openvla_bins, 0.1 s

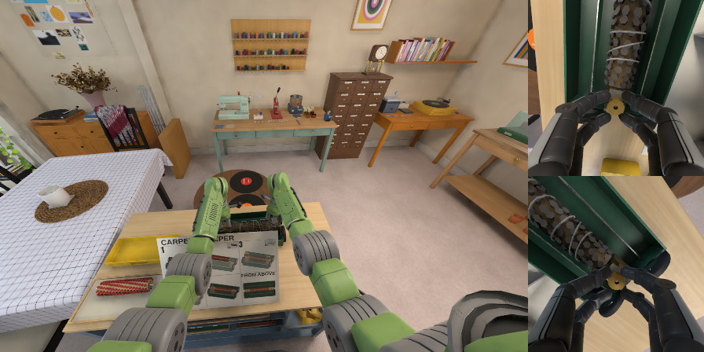R 57 219 868, 0 76 65, 63 -50 59, 12, tips 18 -13 146, 18 14 146, -18 14 147, -18 -14 146. L -186 236 852, 0 76 65, 24 63 -74, 14, tips 19 15 146, 18 -15 146, -18 -15 147, -18 15 146. Base. Camera 1703, 0 -76 -65

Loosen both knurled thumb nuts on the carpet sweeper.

128 127 128 128 156 152 29 128 128 128 128 128 128 128 128 128 128 128 128 128 127 127 128 156 152 26 128 128 128 128 128 128 128 128 128 128 128 128 128 128 128
